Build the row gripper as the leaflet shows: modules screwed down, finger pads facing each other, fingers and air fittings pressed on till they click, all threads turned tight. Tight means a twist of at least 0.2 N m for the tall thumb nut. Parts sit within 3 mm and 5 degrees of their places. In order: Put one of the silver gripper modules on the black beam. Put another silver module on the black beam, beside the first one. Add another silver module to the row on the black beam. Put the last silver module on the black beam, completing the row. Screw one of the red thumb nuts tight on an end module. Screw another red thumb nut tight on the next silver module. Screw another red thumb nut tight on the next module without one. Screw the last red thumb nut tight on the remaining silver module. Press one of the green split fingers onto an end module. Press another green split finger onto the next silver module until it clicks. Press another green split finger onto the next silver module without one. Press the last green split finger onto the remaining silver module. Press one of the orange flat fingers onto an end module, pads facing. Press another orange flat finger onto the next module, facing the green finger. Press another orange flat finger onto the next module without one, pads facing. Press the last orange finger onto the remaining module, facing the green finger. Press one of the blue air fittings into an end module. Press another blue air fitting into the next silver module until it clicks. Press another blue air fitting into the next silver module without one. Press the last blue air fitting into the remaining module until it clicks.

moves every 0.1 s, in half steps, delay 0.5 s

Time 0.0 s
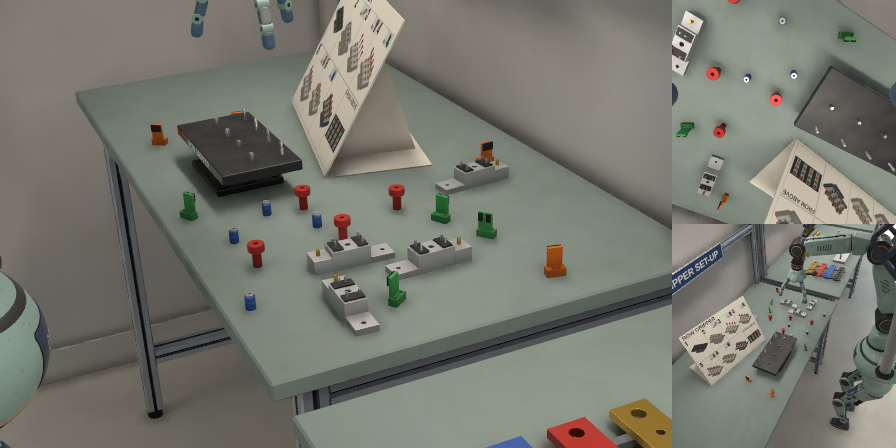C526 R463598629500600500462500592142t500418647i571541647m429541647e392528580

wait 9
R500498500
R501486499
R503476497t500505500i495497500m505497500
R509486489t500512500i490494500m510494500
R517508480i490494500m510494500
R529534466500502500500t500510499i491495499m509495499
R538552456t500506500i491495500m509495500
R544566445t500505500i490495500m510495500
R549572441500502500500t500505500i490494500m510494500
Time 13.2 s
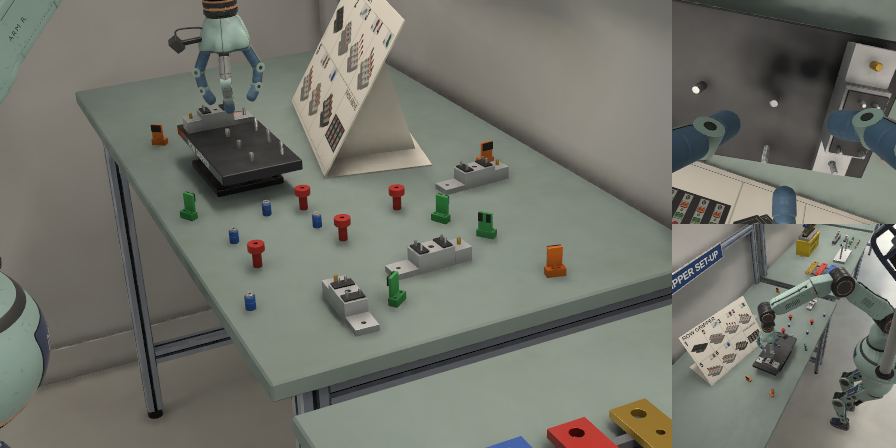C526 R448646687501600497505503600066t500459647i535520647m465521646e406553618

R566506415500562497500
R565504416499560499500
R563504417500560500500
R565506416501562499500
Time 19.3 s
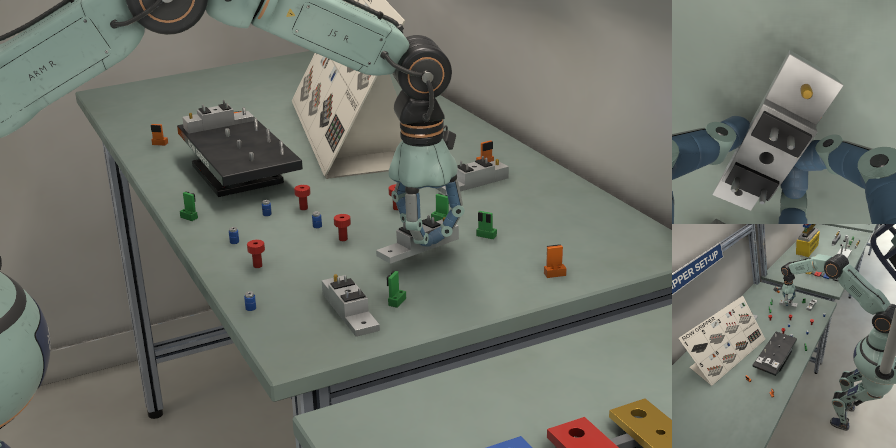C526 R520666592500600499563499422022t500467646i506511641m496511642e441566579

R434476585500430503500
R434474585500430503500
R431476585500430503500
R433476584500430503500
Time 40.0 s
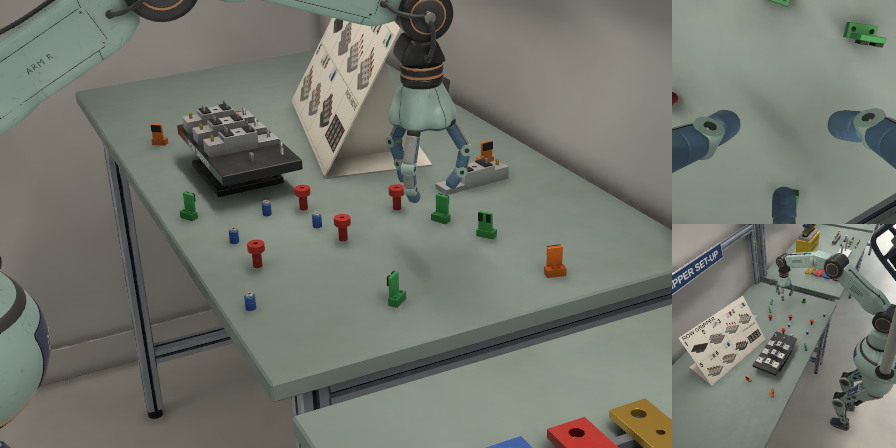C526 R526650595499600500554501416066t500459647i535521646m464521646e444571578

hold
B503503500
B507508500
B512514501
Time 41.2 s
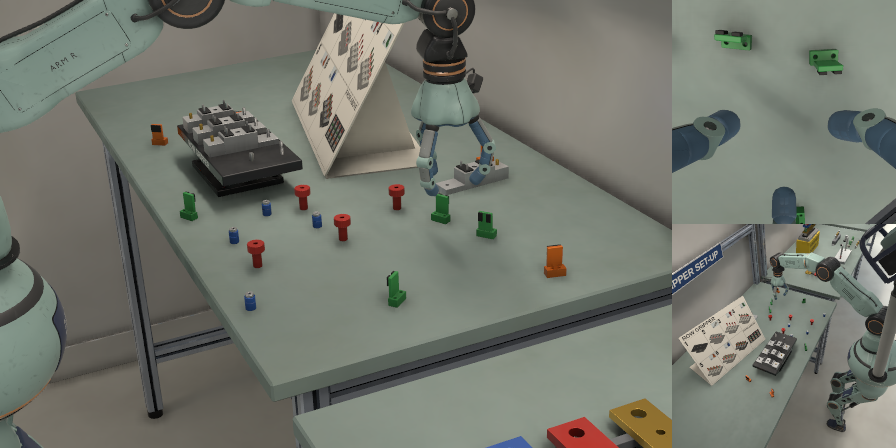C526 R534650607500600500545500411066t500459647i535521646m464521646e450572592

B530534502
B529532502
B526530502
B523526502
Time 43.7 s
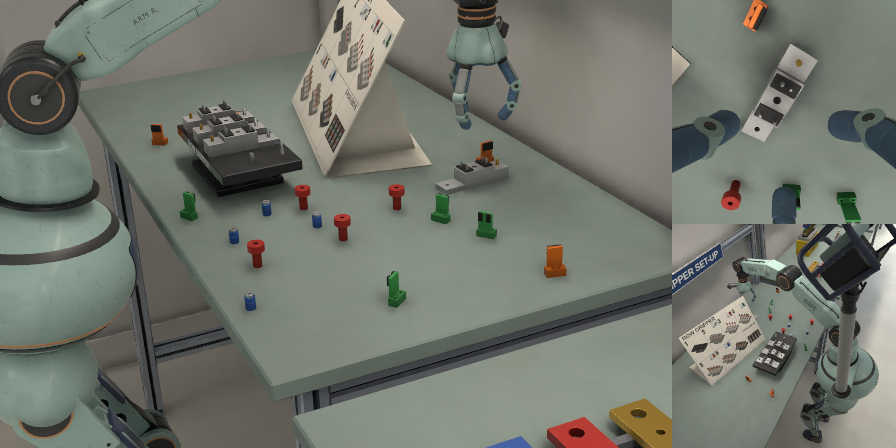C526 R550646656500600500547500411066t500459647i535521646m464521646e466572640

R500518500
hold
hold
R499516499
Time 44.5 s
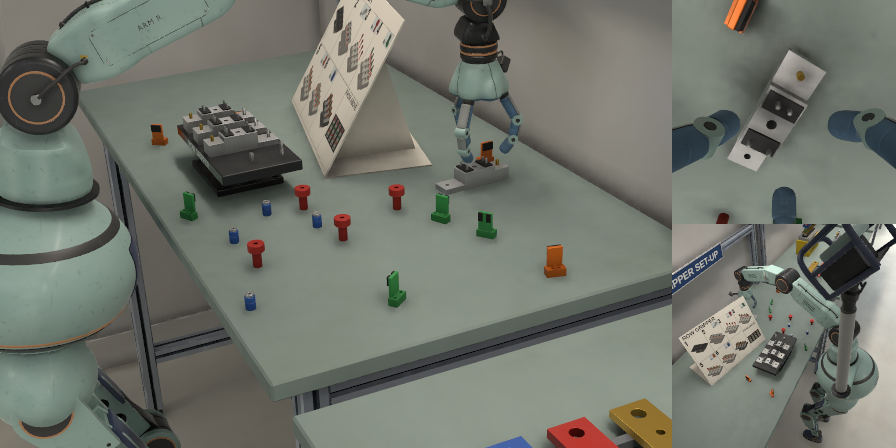C526 R550660656500600500547500411066t500459647i535521646m464521646e468577640

R499530501t500512500m510494500
R500518500t500509500i489494500m511494500
Rt500497500i489493500m511493500
Ri500499499m511493499
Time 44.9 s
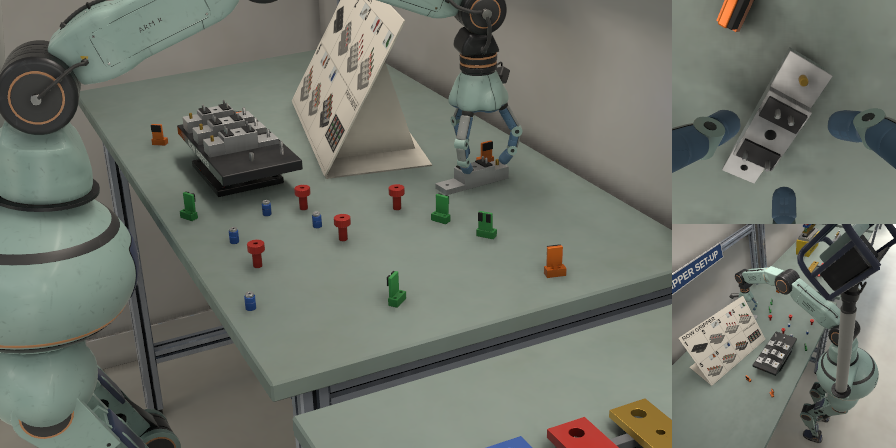C526 R550667655500600500547500411066t500459647i535521646m464521646e469580640

Rm506495499
Ri504502499m506495499
Rt500502499i499500500m501498499
Rt500515495i483490493m516490491
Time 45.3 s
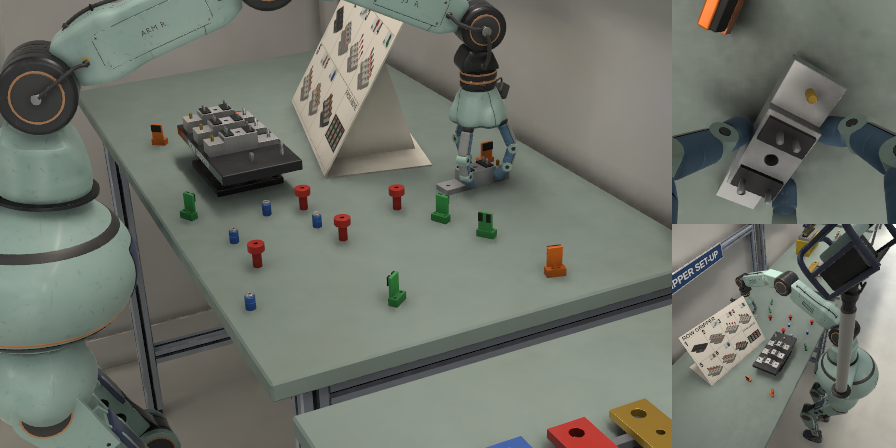C526 R550672656500600500547500412044t500469647i525515647m475516647e470581641

Rt500527489i469482482m528482479
Rt500535483i463478472m536477469
Rt500535483i475481481m526478477
Rt500537482i484481487m517477483
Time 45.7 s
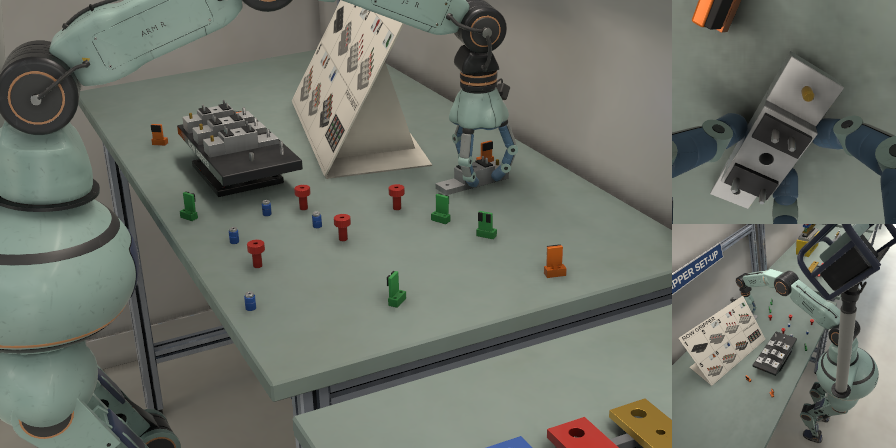C526 R550672655500600500547500411042t500464647i525514646m482512647e470581641

Rt500535483i480483483m522479478
Rt500534484i479482481
hold
hold
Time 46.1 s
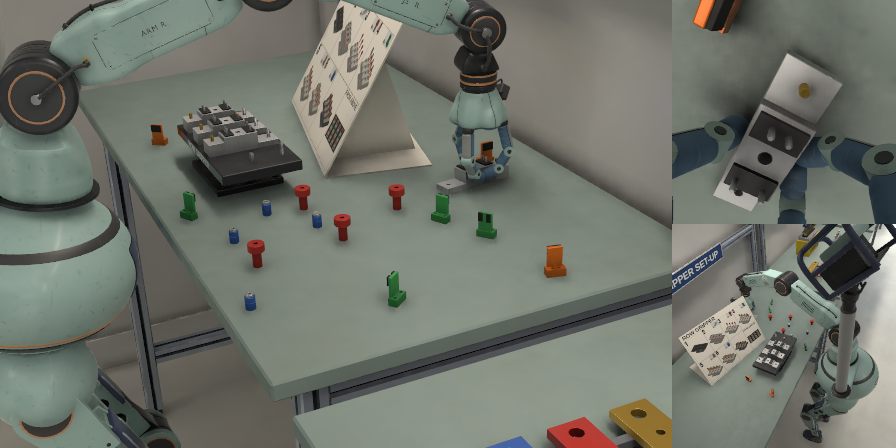C526 R550672655500600500547500411022t500466646i507510640m497510640e470581641

hold
hold
R500496500
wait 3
R497480500
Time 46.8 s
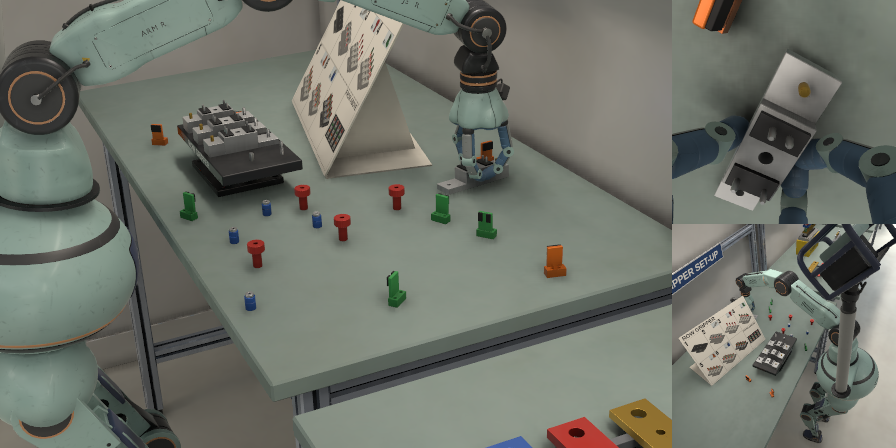C526 R550672655500600500547500411022t500467646i507510641m497510641e470581641

R497456500
R499428499
R500410500
R499396501
R494394500501498501500
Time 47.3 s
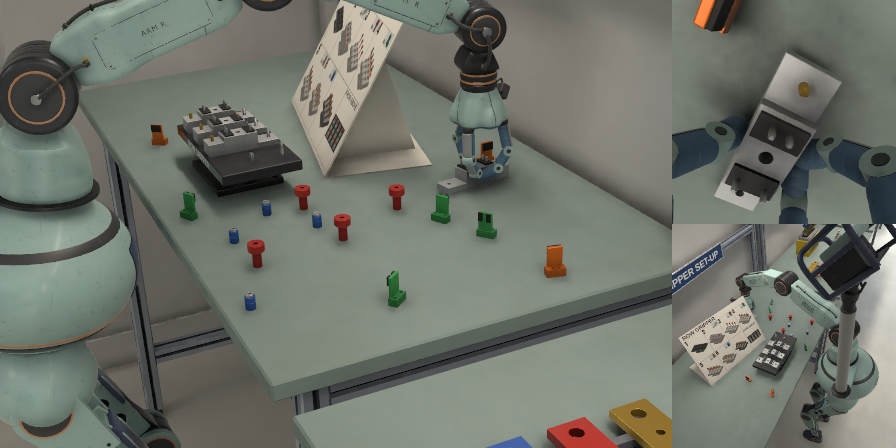C526 R550672655500600500547500411022t500467646i507510641m497510641e469580641

R485392498501488501500
R473400497500476500500
R453422496499460501500
R442448495499448501500
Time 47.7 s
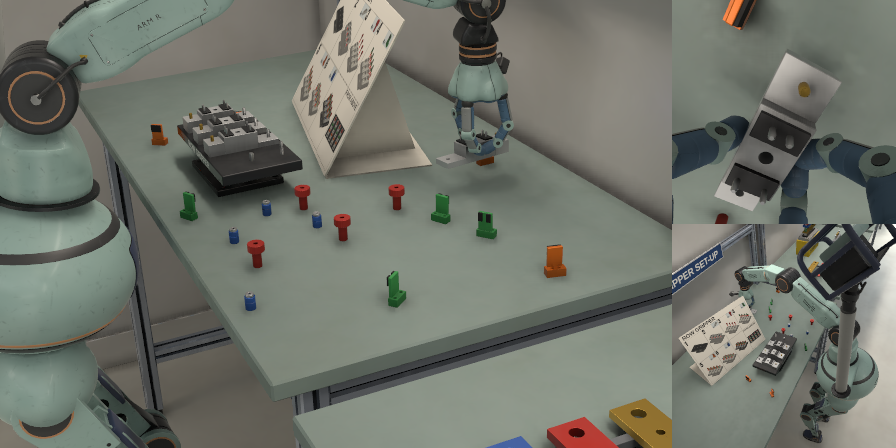C526 R550655655501600500547500412022t500467646i507510641m497510641e466573640

R445472495500450500500
R453486496500458500500
R465496496499468501500
R472498498499472501500
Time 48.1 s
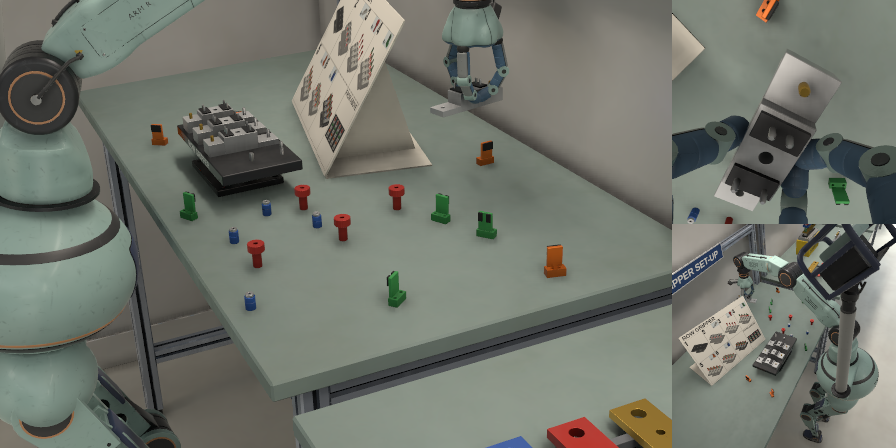C526 R546633655501600500558500418022t500467646i507510641m497510641e459561639

R460498498500462503500
R445496498500450503500
R431498500499440501500
R423498501499432501500
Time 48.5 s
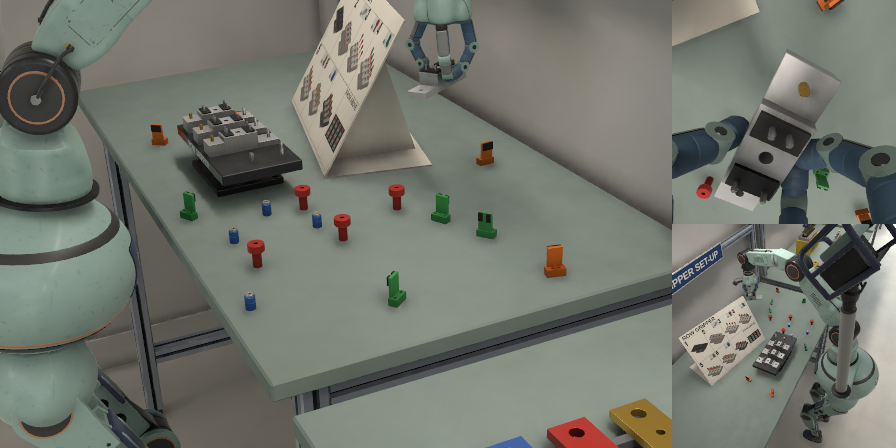C526 R534628654501600500582499443022t500467646i507510641m497510641e449550638

R422496502499428501500
R420496504499428501500
R422498505500430503500
R423498507498430504500
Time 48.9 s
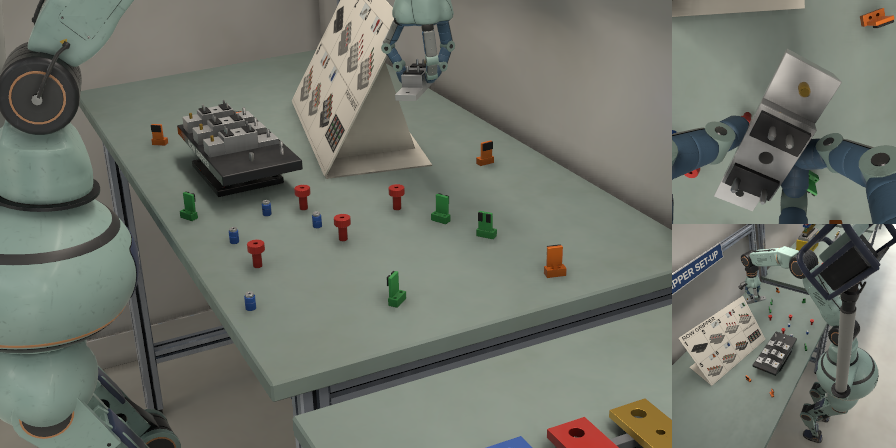C526 R525628653500600499596500472022t500467646i507510641m497510641e441542637

R423498510497430503500
R420498509497428503500
R420498509498428504500
R422496508498428504500
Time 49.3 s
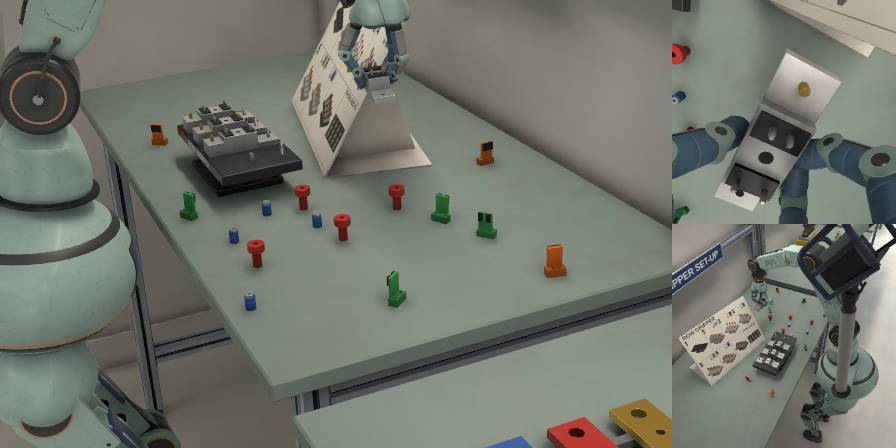C526 R507628654501600498597499525022t500467646i507510641m497510641e427533636

R422498508498428504500
R423498510498430504500
R421500511498430504500
R423506510498428504500
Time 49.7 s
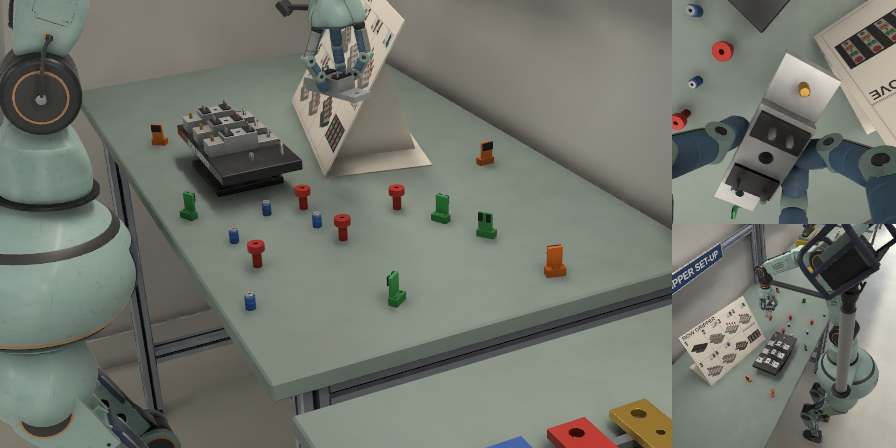C526 R490628656501600497570501571022t500467646i507510641m497510641e414527634

R424522508498432504500
R430540509498438504500
R447562507500452503500
R466574504500470503500
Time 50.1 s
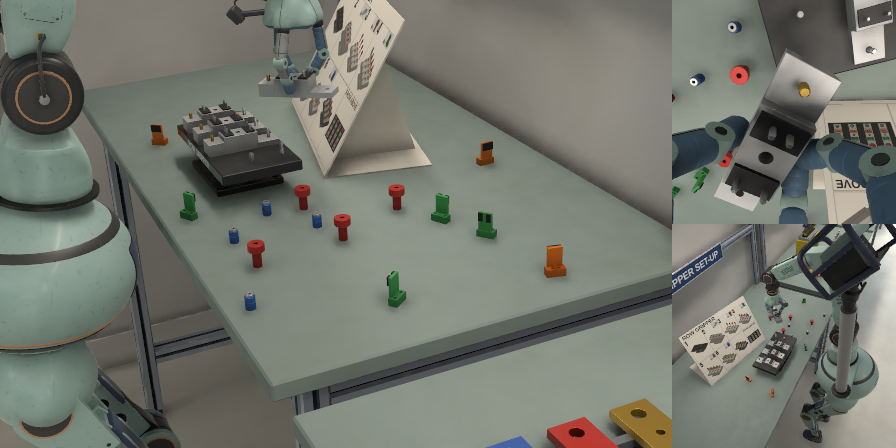C526 R473628657501600496524503597022t500467646i507510641m497510641e401523631

R483566502499484501500
R496544501500494500500
R500522500
R499506499
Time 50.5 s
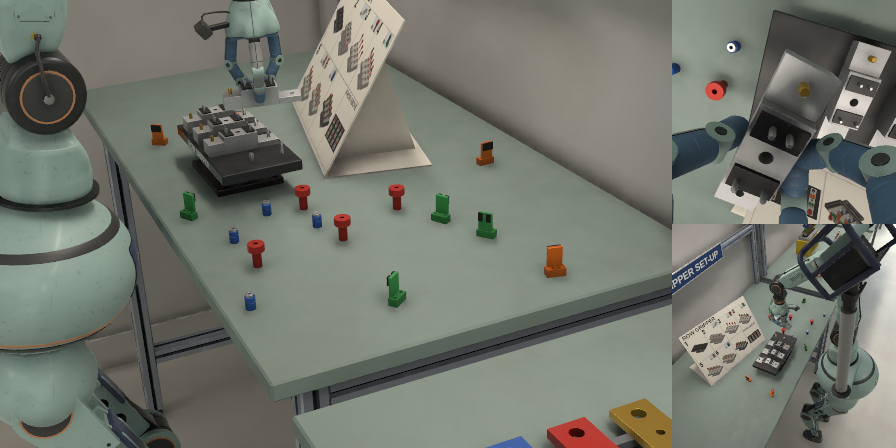C526 R457635659501600496475504597022t500467646i507510641m497510641e396522629

hold
hold
hold
R500502500
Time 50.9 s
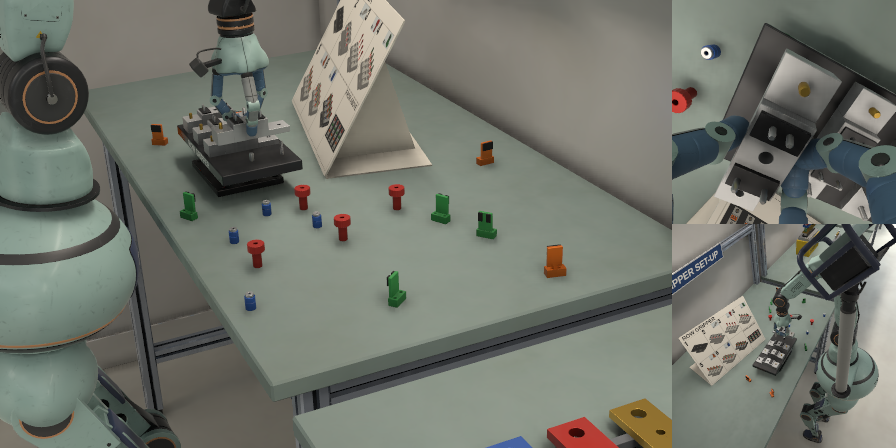C526 R454648660501600496464504593022t500467646i507510641m497510641e402523632

R500508500
R500510500
R500508500
R500508500
R500508500
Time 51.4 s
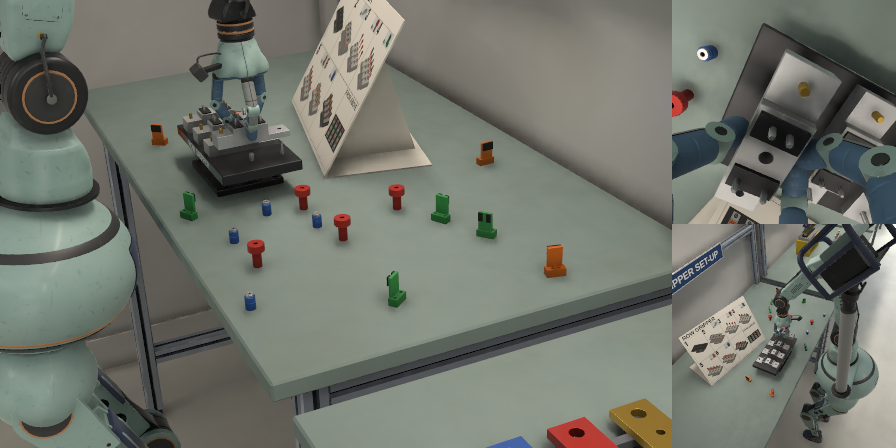C526 R454648660501600496465504593022t500467646i507510641m497510641e402524632

R500508500
R500510500
R499510499
R499508499
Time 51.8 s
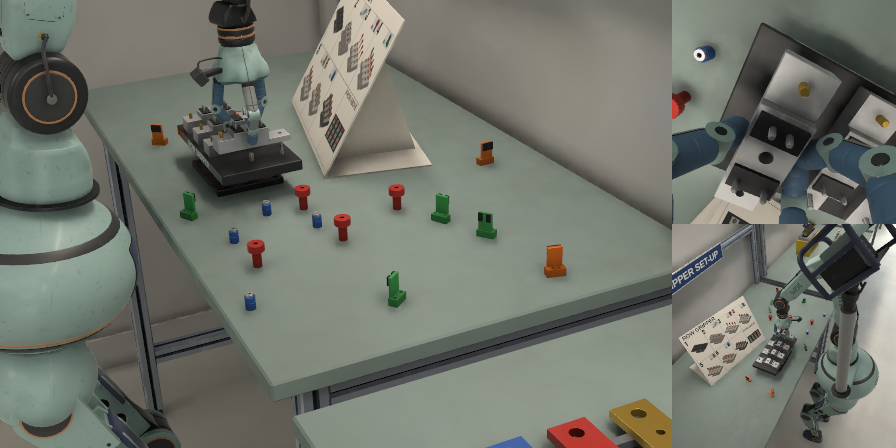C526 R454651659501600496465504593022t500467646i507510641m497510641e404524633

R500508500
R500510500
R500510500
R499510499
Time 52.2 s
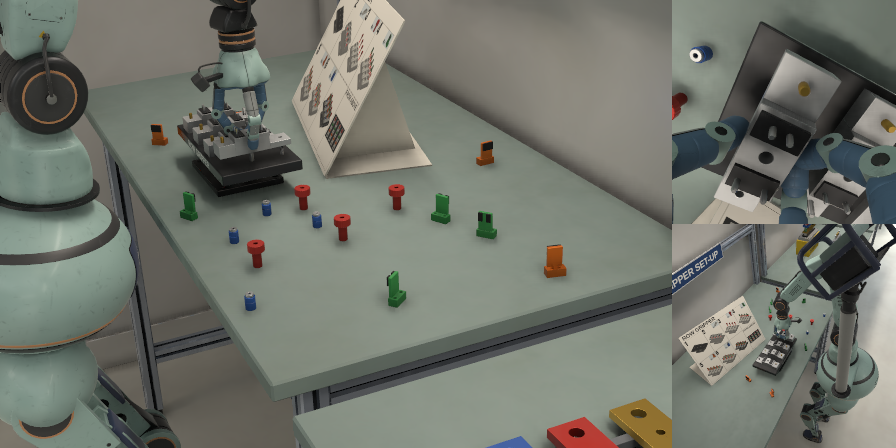C526 R454653660501600496465504593022t500467646i507510641m497510641e405525634

R499508499
R500508500
hold
hold
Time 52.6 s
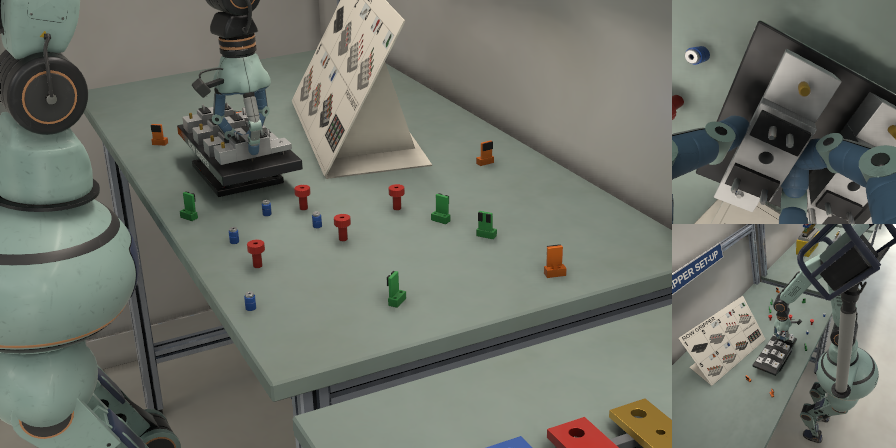C526 R454655659501600496465504593022t500467646i507510641m497510641e407525635

hold
hold
hold
R497500500
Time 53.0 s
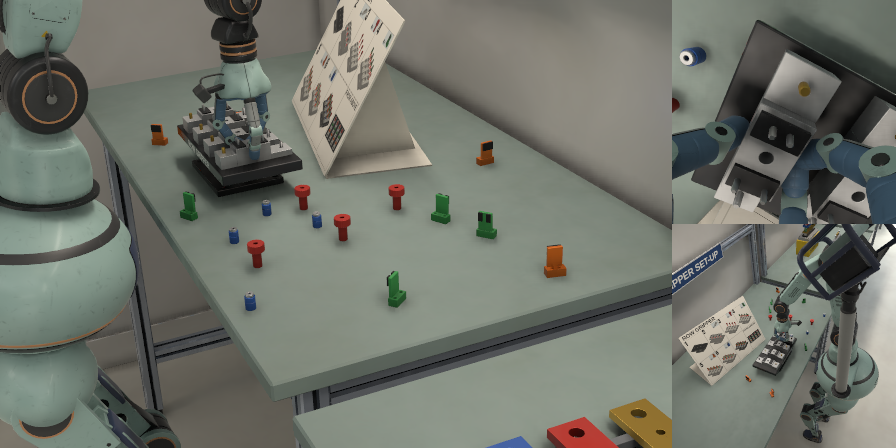C526 R454657659501600496465504593022t500467646i507510641m497511641e409526636

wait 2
R500502500t500518494i488490492m512489490
R500500500t500500499i499500500m501500500
Rt500498500i502501500m498501500
Rt500496500i503502500m497502500
Rt500491500i514507502m485506502
Rt500490500i518507504m477509504
Rt500495500i518505504m476506504
Rt500503500i512503503
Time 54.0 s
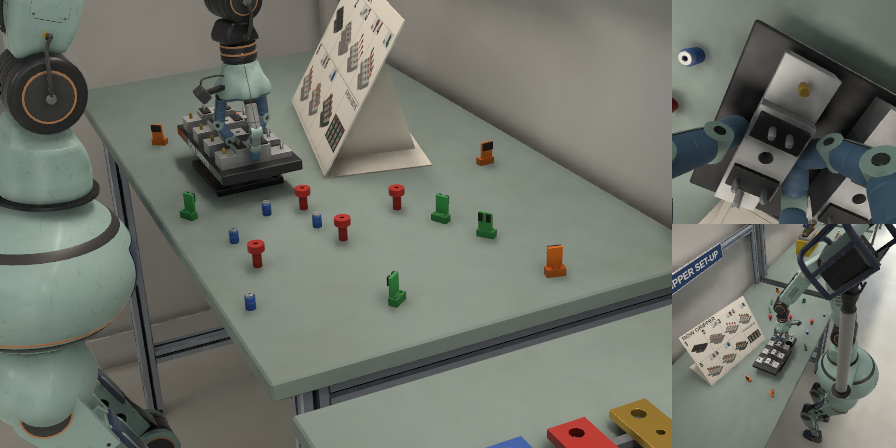C526 R454657660501600496465504593026t500464646i508511642m496512642e409526636

Rt500508500i507501501m492500501
Ri504501501
R500498500
R501482499
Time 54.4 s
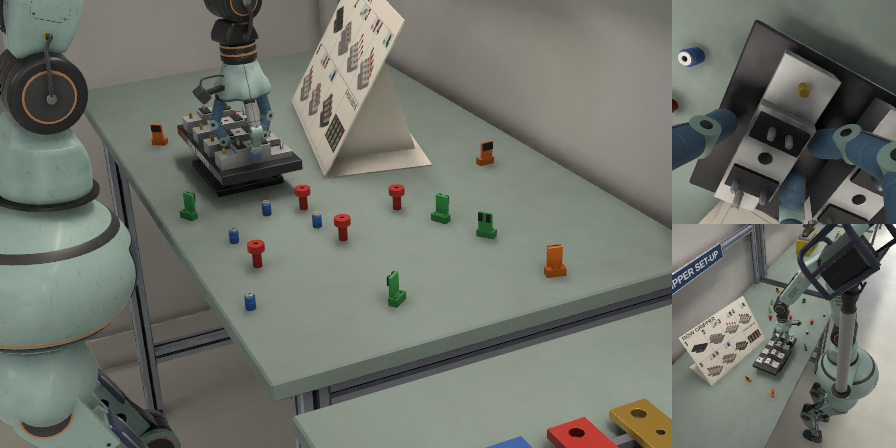C526 R454658660501600496465504593054t500455646i524517645m476518645e409526636

R503464497501502501500
R513452488501506501500
R528452475500508500500t500504500i496497500m503498500
R548468458501514499500
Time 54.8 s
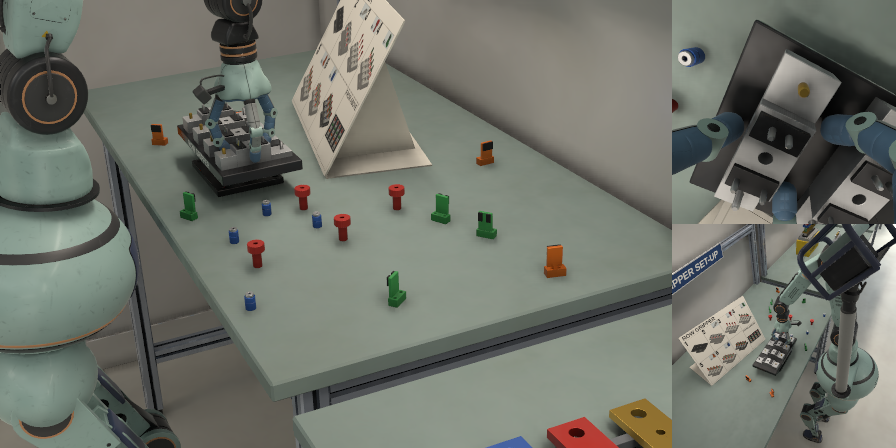C526 R454657660501600496465504593057t500463646i531519646m469518646e409526636

R566488444503520500500t500504500m504498500
R572510439503522500500t500504500i496498500m503498500
R569528439503520500500t500501500i499500500m501499500
R554550452501516499500t500508498i490494497m510494497
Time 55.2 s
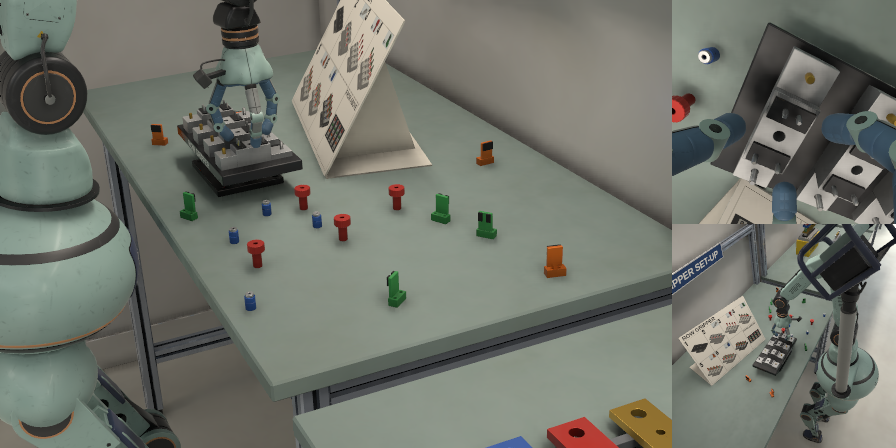C526 R457648657500600496468503595056t500464646i531518646m469518646e403524632

R536564468501510499500t500502500i499499500m502499500
R518558484t500511497i486492495m513492495
R506542495499502499500t500498501i502501501m498501501
R500522500i504502502m497502502
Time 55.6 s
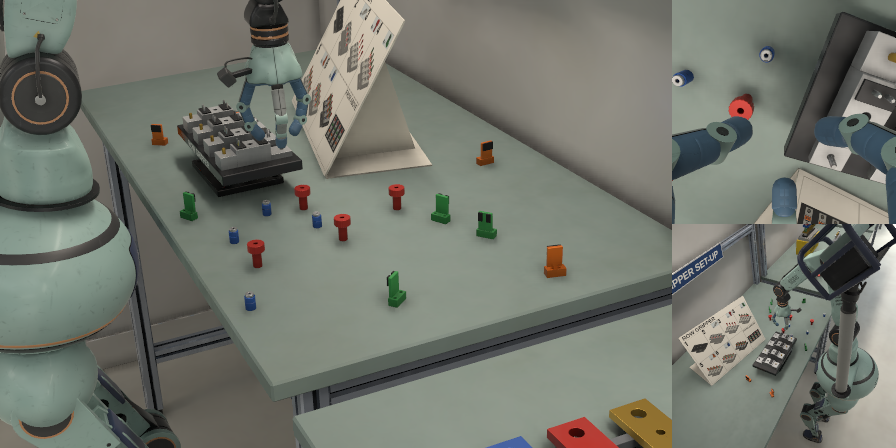C526 R472649644499600500483500599046t500469646i526515646m473516646e412526632

hold
Rt500498501i504502501
hold
R500504500
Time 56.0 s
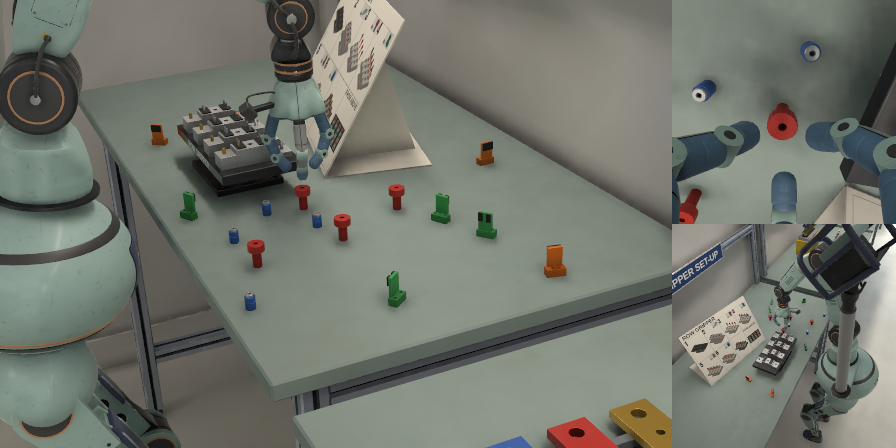C526 R477661640499600500488500599028t500476644i518510644m481511644e423531633

R500516500
R501530499t500506500i495497500m505497500
R501534499t500512500i490494500m511494500
R501530499t500512500i490494500m511494500
R500518500t500501500i498499500m503498499
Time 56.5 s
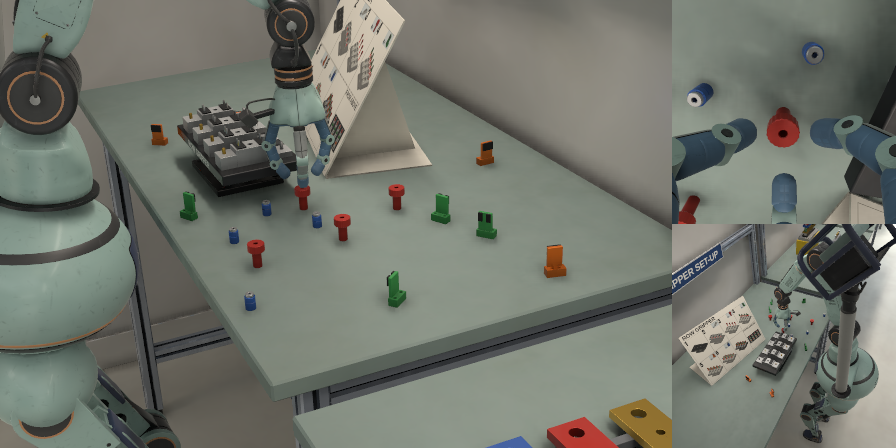C526 R477662640500600500488500599042t500471646i525514646m475514647e424531633

Rt500506498i492496497m508495496
Rt500511494i486492492m513492492
Rt500515493i482490490m518490490
hold
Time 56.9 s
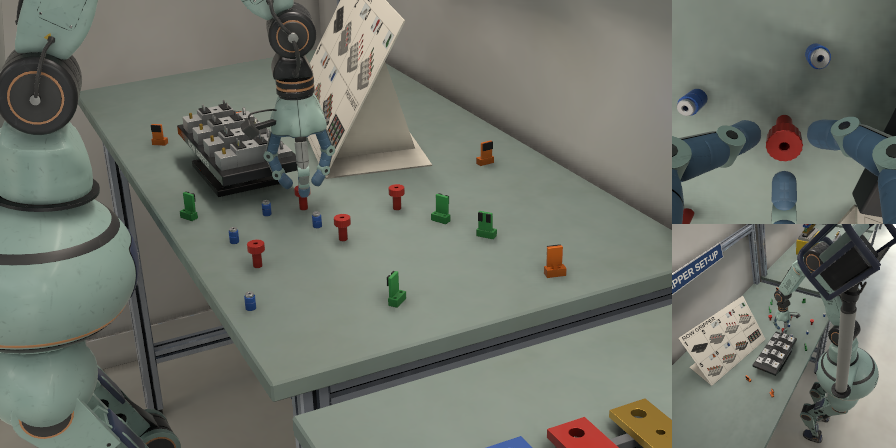C526 R477668640500600500488500599028t500479647i519511647m481511647e429534634

hold
hold
R500480500
R500456500t500510496i486492493m514492493
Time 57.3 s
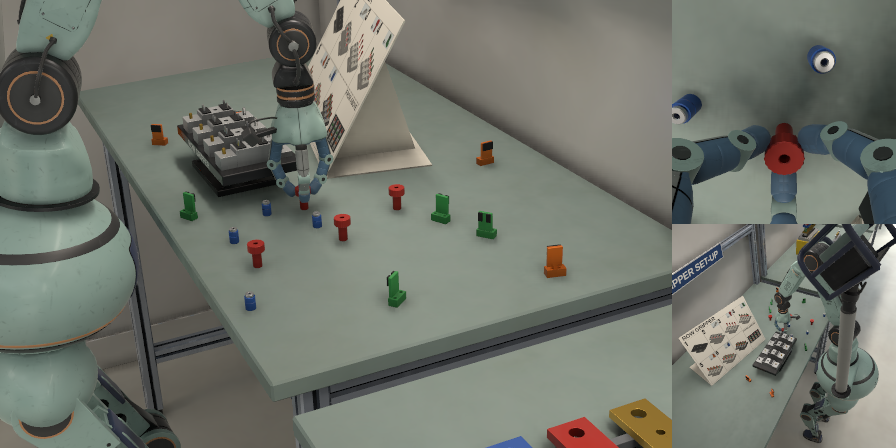C526 R477669640500600500488500599020t500482646i516509646m485509646e430534634

R497428503500496500500t500508496i489493494m511494494
R495412510500490500500
R488410529500474500500t500509496i488493494m513493494
R482422548499456501500t500511496i486492493m514493493
R475450565499440501500t500512495i484491492m516492492
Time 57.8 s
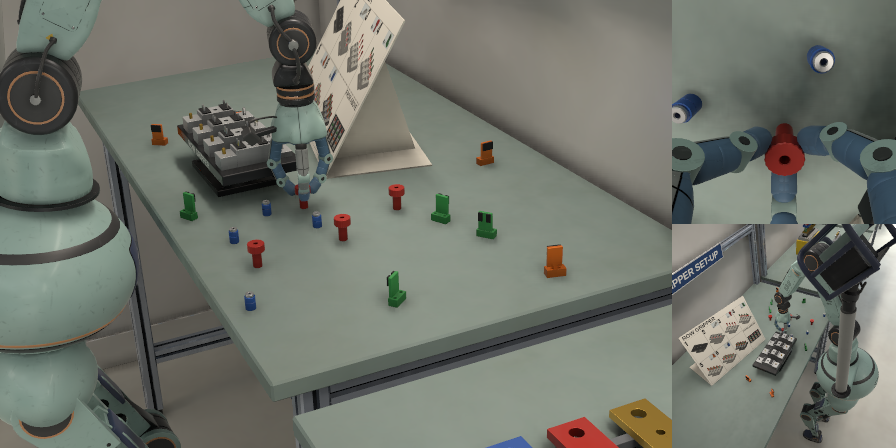C526 R477666640500600500488500599020t500482646i516509646m485509646e426532633

R470474575501430501500t500513494i483491491m517491491
R468490579501426501500
R468496579500428500500
R468500579500428500500
